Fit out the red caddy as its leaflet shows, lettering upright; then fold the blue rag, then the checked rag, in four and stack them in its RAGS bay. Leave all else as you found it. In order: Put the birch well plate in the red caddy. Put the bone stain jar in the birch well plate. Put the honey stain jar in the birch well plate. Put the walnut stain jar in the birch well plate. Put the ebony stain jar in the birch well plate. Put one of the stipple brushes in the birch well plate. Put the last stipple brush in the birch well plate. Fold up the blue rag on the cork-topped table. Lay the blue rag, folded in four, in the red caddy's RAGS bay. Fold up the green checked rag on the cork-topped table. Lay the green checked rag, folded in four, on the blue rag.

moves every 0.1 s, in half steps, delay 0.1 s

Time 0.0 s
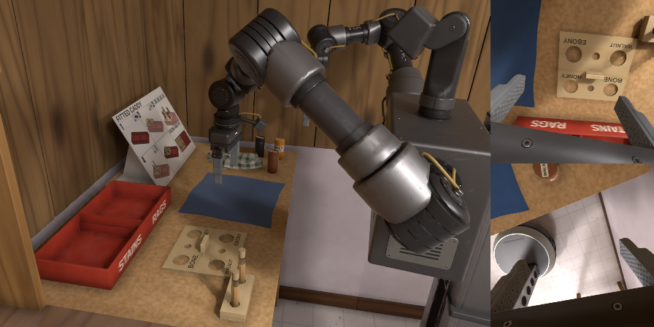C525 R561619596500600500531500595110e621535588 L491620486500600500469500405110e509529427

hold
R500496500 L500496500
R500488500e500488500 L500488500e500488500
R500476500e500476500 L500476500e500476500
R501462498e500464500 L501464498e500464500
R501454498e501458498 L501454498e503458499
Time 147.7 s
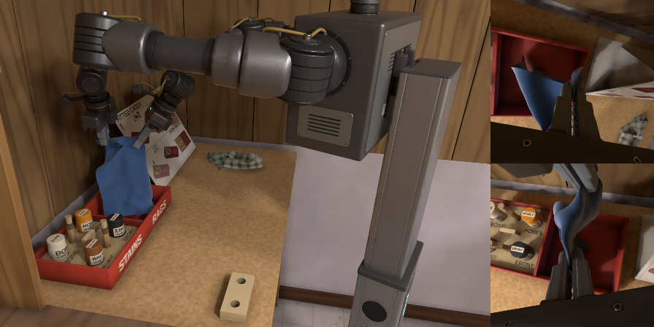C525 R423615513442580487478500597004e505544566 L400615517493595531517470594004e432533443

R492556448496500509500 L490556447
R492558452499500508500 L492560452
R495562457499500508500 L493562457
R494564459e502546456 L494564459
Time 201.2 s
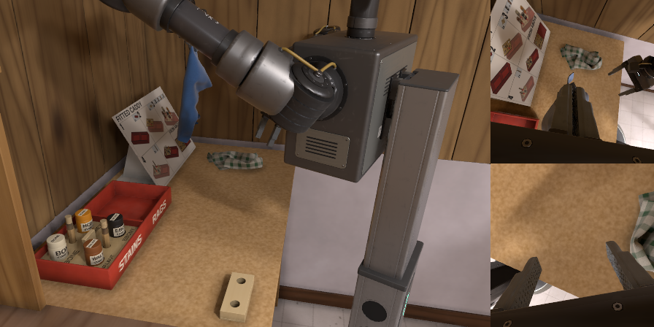C525 R519631571464592483458500591080e578552631 L465550549511577563599500483003e446502444

L530496516
hold
hold
hold
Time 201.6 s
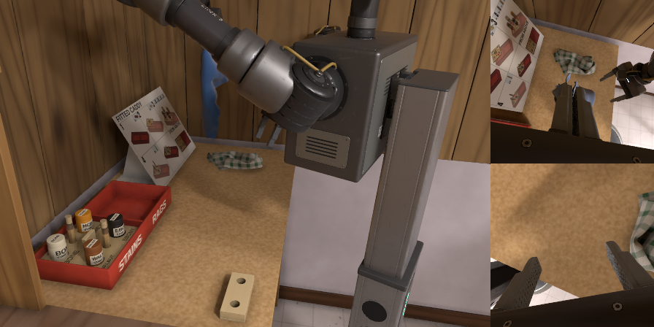C525 R519631572464592483458500591080e578552631 L473549553511577563599500483003e449500449

hold
hold
R500500500
hold
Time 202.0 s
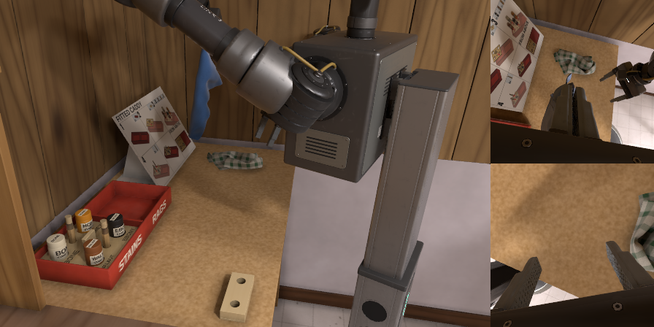C525 R519631571464592483458500591080e578552631 L472549553511577563599500483003e448500449

L500500500
hold
hold
hold
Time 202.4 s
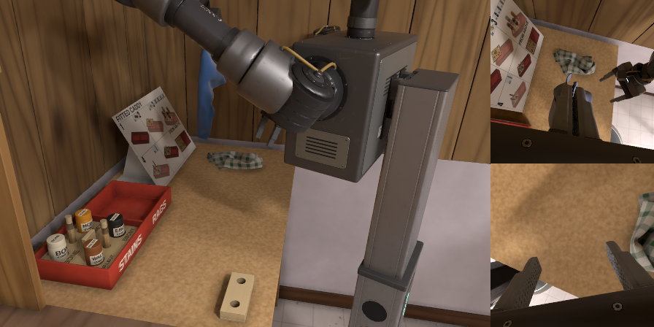C525 R519631571464592483458500591080e578552631 L472549553511577563599500483003e448501449

hold
hold
hold
hold
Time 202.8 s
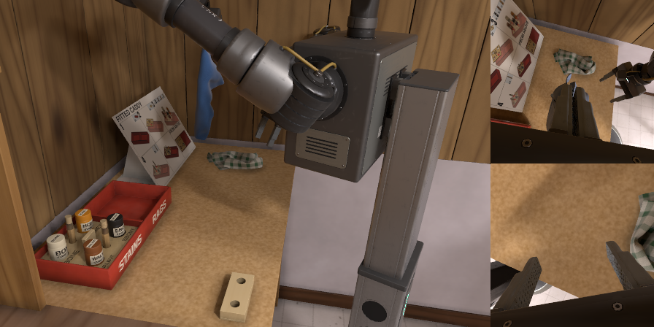C525 R519631571464592483458500591080e578552631 L473549553511577563599500483003e448501449

hold
hold
hold
hold
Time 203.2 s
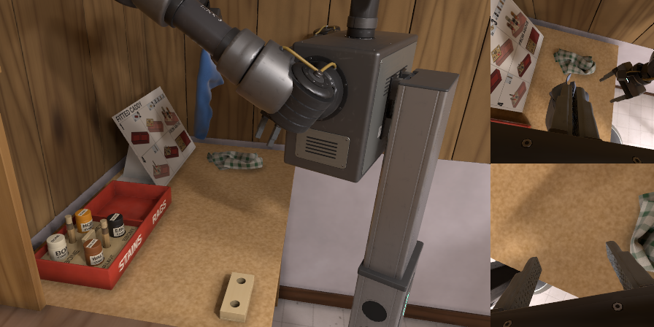C525 R519631571464592483458500591080e578552631 L473549553511577563599500483003e448501449

hold
hold
hold
hold
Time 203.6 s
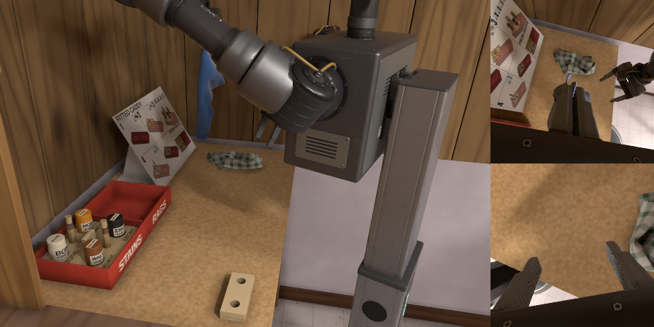C525 R519631571464592483458500591080e578552631 L473549553511577563599500483003e448501449

hold
hold
hold
hold
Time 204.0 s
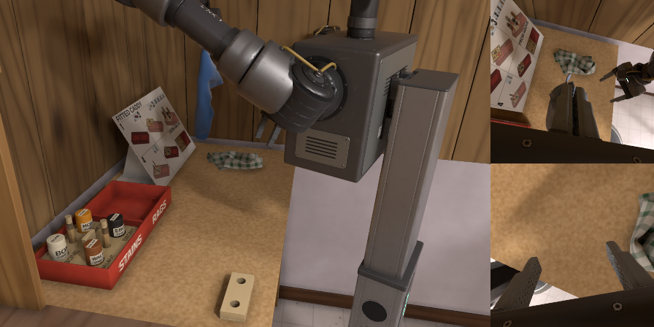C525 R519631571464592483458500591080e578552631 L473549553511577563599500483003e448501449

hold
hold
hold
hold
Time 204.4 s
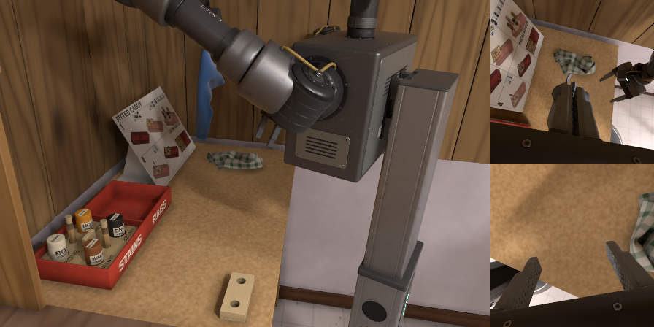C525 R519631571464592483458500591080e578552631 L473549553511577563599500483003e448501449

hold
hold
hold
hold
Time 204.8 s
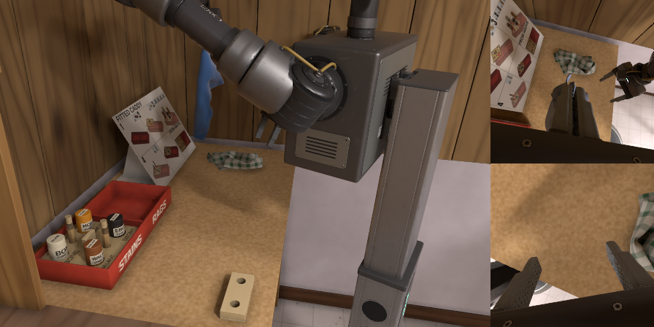C525 R519631571464592483458500591080e578552631 L473549553511577563599500483003e448501449

hold
hold
hold
hold
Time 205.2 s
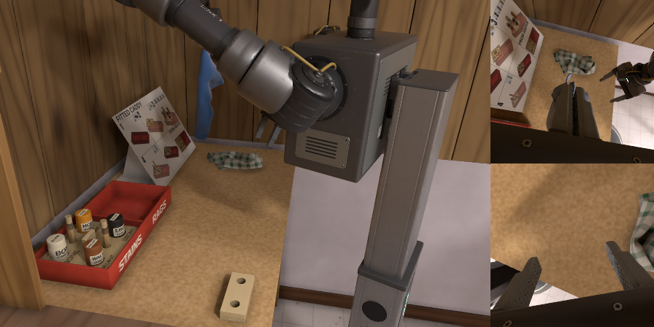C525 R519631571464592483458500591080e578552631 L473549553511577563599500483003e448501449

hold
hold
R485484484499502504500e482484496 L493516485e494504483
R469466469496502509503 L485534466
R456452453494502515500 L478544455
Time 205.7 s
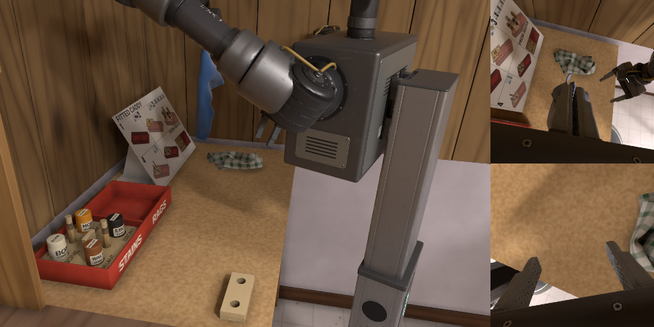C525 R518630571463592483459500591080e576552631 L472550553511577563599500483003e448501448

R451448447494502517500 L475544452
R450446445491502518495 L477546453
R451446447491500518500 L480546456
R451446449493500519500 L481546459
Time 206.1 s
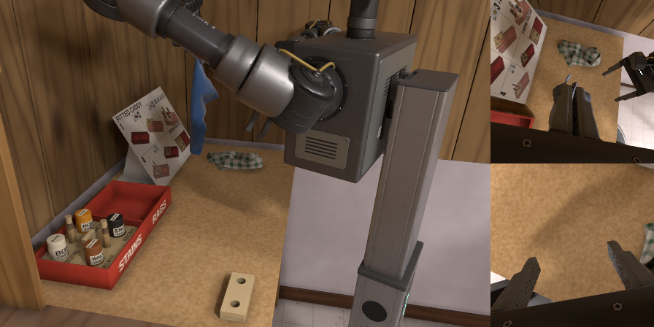C525 R508619560453586480460500592079e567547629 L468559543511576564599500483003e443507439

R451446449494502517500e443460474 L482546457
R450446447492502516500e447452471 L479546454
R452446446491502518500e453458472 L479546454
R452444446493502519503 L481544459
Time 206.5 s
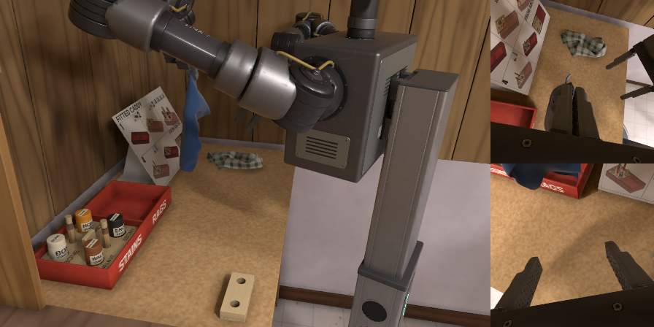C525 R498608550443579476461500592078e557539624 L464569534511577563599500483003e439514430

R453444448493502519500 L487536467
R453446450493502519500 L492520482
R454448453491502518494 L497508492
R460454459492500514500
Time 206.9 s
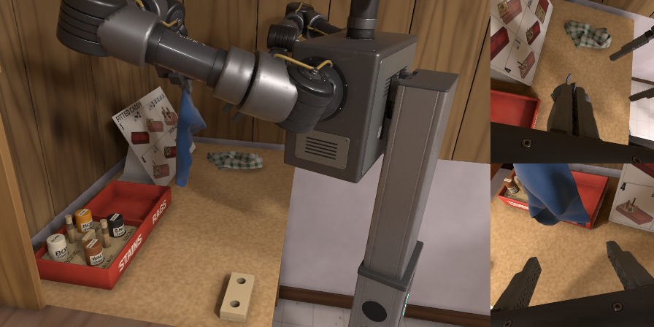C525 R488597539433569473463500593081e546532617 L461576527511577563599500483003e437519424

R470464467496500511500
R484480481497500507500
hold
hold
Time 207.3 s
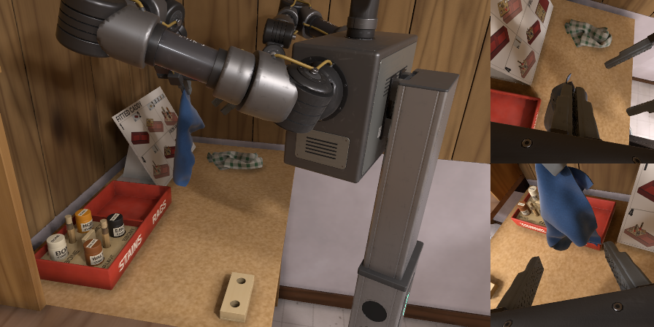C525 R481590532428562471463500593075e540529612 L460576527511577563599500483003e437519423

R502500501
hold
hold
hold
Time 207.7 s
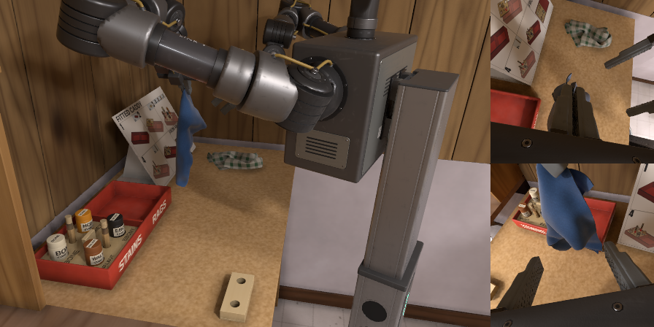C525 R481590532427562471463500593075e541530612 L460576527511577563599500483003e437519423

hold
hold
hold
hold
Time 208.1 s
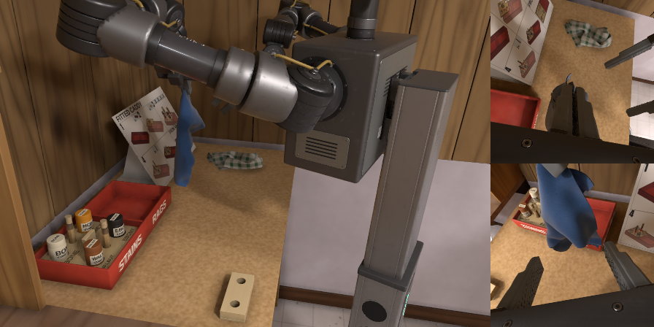C525 R481590532427562471463500593075e541530612 L460576527511577563599500483003e437519423

hold
hold
hold
hold
